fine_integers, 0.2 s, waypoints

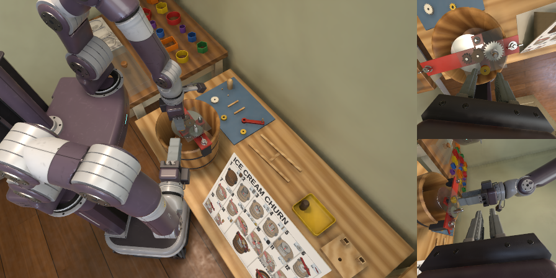R 330 -28 387, -4 100 0, 0 0 100, 17. L 309 113 300, 0 0 -100, 20 -98 0, 40. Base. Camera 508 -413 1078, -11 51 -86, 99 8 -8
32993,-2808,38671,456,-21982,-21964,1705,30930,11296,30042,31246,3225,21,4004,0,0,0

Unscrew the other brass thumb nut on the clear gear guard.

32989,-2797,38736,465,-21998,-21955,1705,30929,11290,30046,31227,3248,17,4004,2,-6,0
